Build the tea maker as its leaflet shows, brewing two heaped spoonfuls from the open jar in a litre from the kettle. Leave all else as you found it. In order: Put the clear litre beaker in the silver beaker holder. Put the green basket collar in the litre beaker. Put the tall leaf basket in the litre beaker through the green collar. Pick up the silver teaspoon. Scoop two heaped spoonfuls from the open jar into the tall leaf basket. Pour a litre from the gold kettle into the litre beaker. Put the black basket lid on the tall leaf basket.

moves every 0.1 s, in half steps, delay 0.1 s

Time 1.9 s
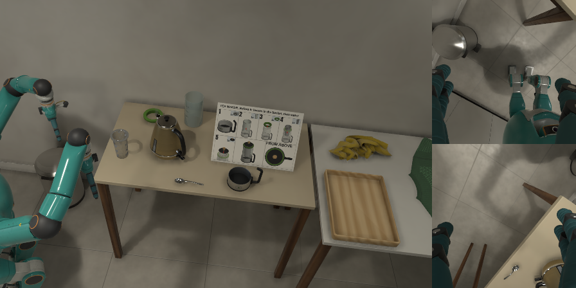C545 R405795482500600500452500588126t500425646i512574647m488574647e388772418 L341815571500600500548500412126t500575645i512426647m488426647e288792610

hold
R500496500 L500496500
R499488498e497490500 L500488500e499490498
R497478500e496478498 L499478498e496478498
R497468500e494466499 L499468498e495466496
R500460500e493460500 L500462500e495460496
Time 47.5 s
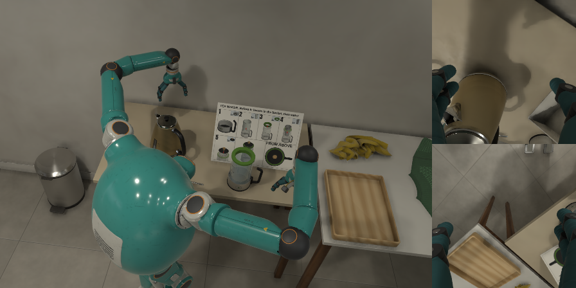C545 R594778461500600500429500570126t500425646i512574647m488574647e576733389 L468809636500600500594500533118t500568646i512433646m488433647e410748590

L479516529
L491508516
hold
hold
hold
L500500500 B500499502
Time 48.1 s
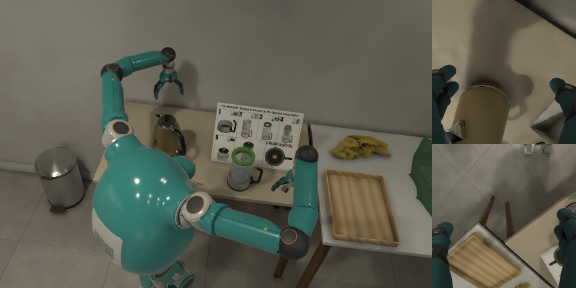C545 R594778461500600500429500570126t500425646i512574647m488574647e576733389 L465811641500600500594500533118t500568646i512433646m488433647e410749591

B500496507
B500491514
B501486522
B501481530
B501477537
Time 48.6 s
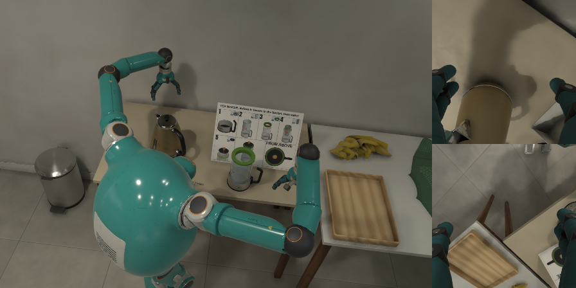C545 R597778463500600500426500567126t500425646i512574647m488574647e582733391 L461812638500600500593500537118t500568646i512433646m488433647e408749586

L502500499 B502473543
B502470547
B502467552
B503465556
B503464558
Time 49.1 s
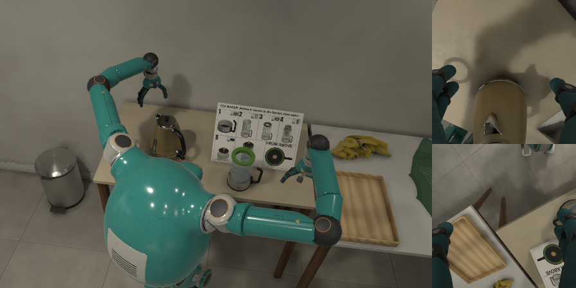C545 R607778475500600500416500554126t500425646i512574647m488574647e604732402 L445812626500600500586500552118t500568646i512433646m488433647e400749565

B503463559
B503463560
B503463559
B503464558
B503466555
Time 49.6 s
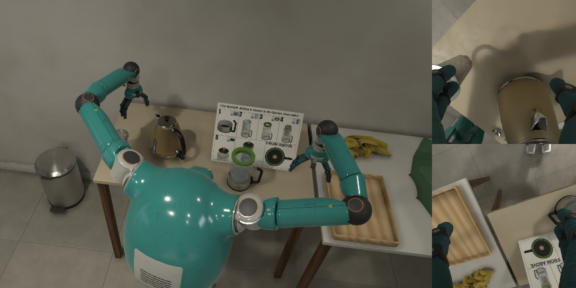C545 R618778494500600500406500534126t500425646i512574647m488574647e631732422 L426811605500600500572500569118t500568646i512433646m488433647e396749536

B502468551
B502471546
B502474541
B501478536
B501482529
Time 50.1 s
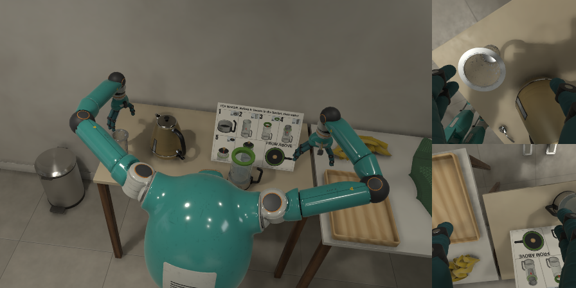C545 R624778512500600500401500517126t500425646i512574647m488574647e650732443 L415811585500600500558500582118t500568646i512433646m488433647e398749512

B501487521
B500492513
hold
hold
hold
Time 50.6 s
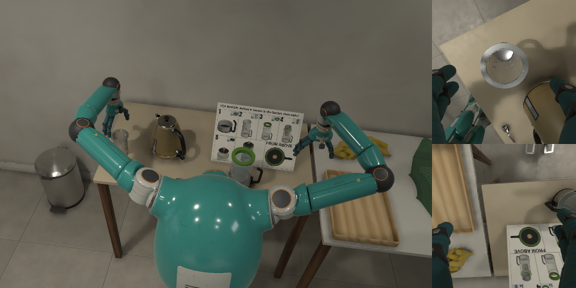C545 R625778519500600500400500510126t500425646i512574647m488574647e656733452 L411811577500600500552500585118t500568646i512433646m488433647e400749503

hold
hold
hold
hold
hold
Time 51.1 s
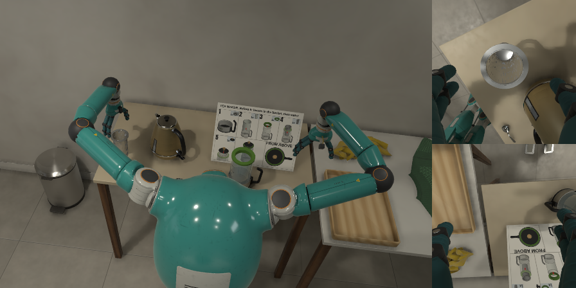C545 R625778518500600500400500510126t500425646i512574647m488574647e656733452 L411811577500600500552500585118t500568646i512433646m488433647e400749503

L503518500500498500500
L504536499500496500500
L506544498
L505544497500498500500
L503540498
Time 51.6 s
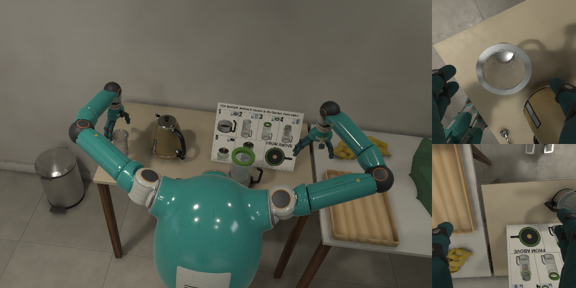C545 R625778518500600500400500510126t500425646i512574647m488574647e656733452 L412819576500600500551500586118t500568646i512433646m488433647e400751503

L500536500
L500530500
L500526497
L500516497
hold
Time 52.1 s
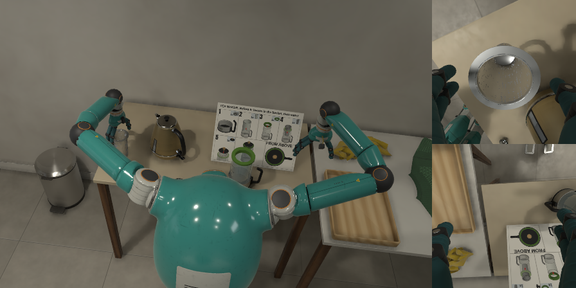C545 R625778518500600500400500510126t500425646i512574647m488574647e656733452 L413827576500600500550500587118t500568646i512433646m488433647e399755504

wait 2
Lt500490500i500509500m500509500
Lt500487500i500513500m500512500
Lt500488500i500512500m500512500
Lt500493500i500512500m500512500
Lt500496500i500513500m500512500
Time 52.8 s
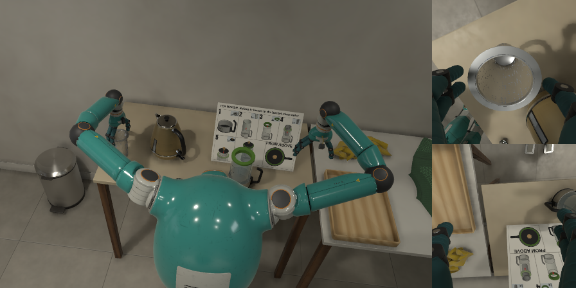C545 R625778518500600500400500510126t500425646i512574647m488574647e656733452 L413827576500600500550500587096t500557646i512444646m488444647e399755504

Lt500496500i500513500m500512500
Lt500495500i500512500m500512500
Lt500493500i500512500m500512500
Lt500504500i500499500m500507500
Lt500498500i500501500m500499500
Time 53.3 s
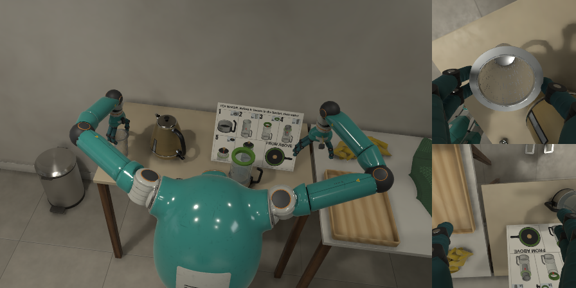C545 R625778518500600500400500510126t500425646i512574647m488574647e656733452 L413827576500600500550500587076t500552646i512458647m488459647e399755504

Lt500495500i500501500m500499500
Lt500489499i500508499m500505499
Li500509499m500507499
Lt500492500i500510499m500508499
hold
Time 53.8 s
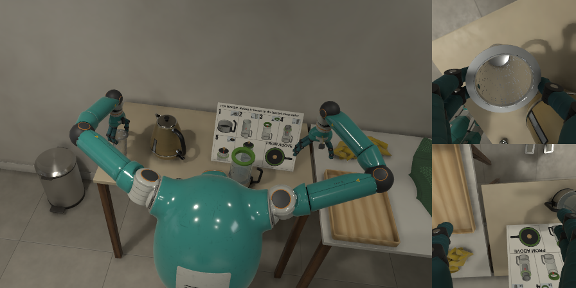C545 R625778518500600500400500510126t500425646i512574647m488574647e656733452 L413827576500600500550500587072t500550645i512460646m488461646e399755504

Li500508500m500506500
hold
L500496500
L498490501500498500500
L498480501
L499472498
L499464498
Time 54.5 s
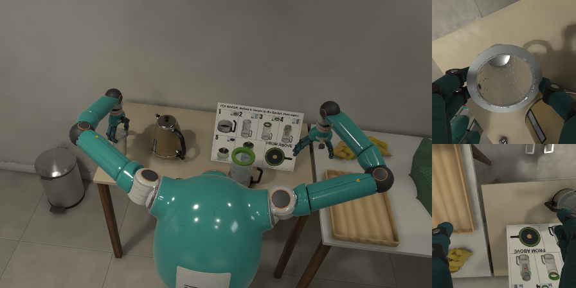C545 R625778518500600500400500510126t500425646i512574647m488574647e656733452 L412825576500600500549500587072t500550645i512461647m488462647e399754504

L500458500
L501468502
L501484502
hold
hold
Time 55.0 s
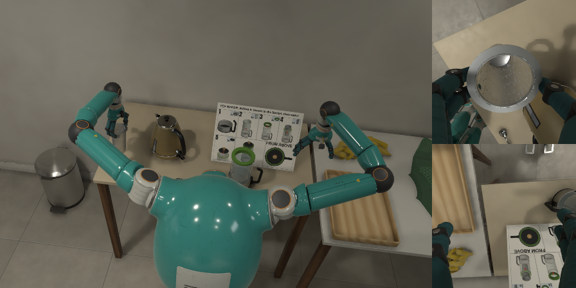C545 R625778518500600500400500510126t500425646i512574647m488574647e656732452 L412817576500600500549500587072t500550645i512461647m488462647e399751503

L514492495
L532480490
L553470482
L569466476
L583460469
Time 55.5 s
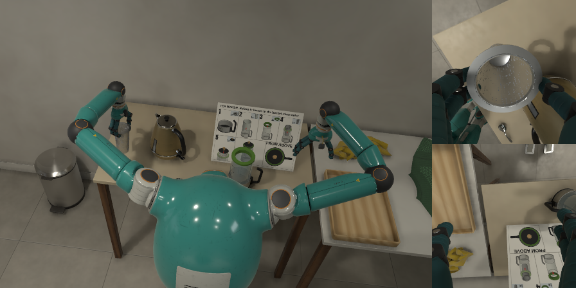C545 R625778518500600500400500510126t500425646i512574647m488574647e656733452 L419814574500600500549500587072t500550645i512461647m488462647e399750502

L591456463e506472498
L595458461
L596462462
L594464466
L590460469
